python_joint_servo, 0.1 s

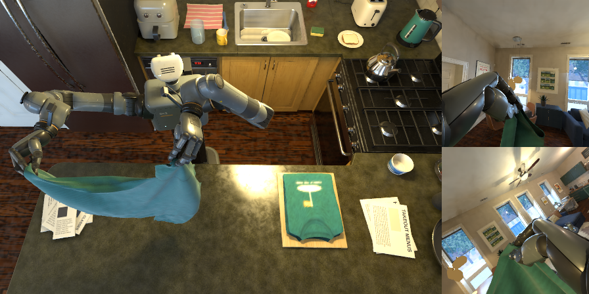R joints -53 108 104 95 -115 58 -71, 523 -393 753, 94 30 -14, 32 -91 26, 0, tips 16 41 123, 24 49 125, 6 46 124, -14 43 56. L joints 108 54 -30 86 -127 80 -102, 554 18 784, 66 -56 -50, -74 -37 -56, 0, tips 9 -41 122, 23 -41 121, 6 -60 125, -13 -50 119. Torso joints 770. Base. Camera 882 113 1459, -45 5 -89, 14 99 -1
right.servo_j([-0.925, 1.879, 1.819, 1.660, -2.012, 1.019, -1.246])
right.gripper.move(0.000)
right.move_thumb(0.016, 0.041, 0.123)
right.move_index(0.024, 0.049, 0.125)
right.move_middle(0.006, 0.046, 0.124)
right.move_ring(-0.014, 0.043, 0.056)
left.servo_j([1.879, 0.945, -0.532, 1.492, -2.220, 1.392, -1.788])
left.gripper.move(0.000)
left.move_thumb(0.009, -0.041, 0.122)
left.move_index(0.023, -0.041, 0.121)
left.move_middle(0.006, -0.060, 0.125)
left.move_ring(-0.013, -0.050, 0.119)
torso.move(0.770)
base.move(0.000, 0.000, 0.000)

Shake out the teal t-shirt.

right.servo_j([-0.926, 1.879, 1.816, 1.662, -2.021, 1.021, -1.240])
right.move_thumb(0.023, 0.080, 0.101)
right.move_index(0.022, 0.028, 0.114)
right.move_middle(0.006, 0.028, 0.112)
right.move_ring(-0.013, 0.042, 0.057)
left.servo_j([1.879, 0.946, -0.531, 1.492, -2.219, 1.393, -1.789])
left.move_thumb(0.023, -0.077, 0.102)
left.move_index(0.022, -0.025, 0.112)
left.move_middle(0.006, -0.046, 0.119)
left.move_ring(-0.013, -0.048, 0.118)
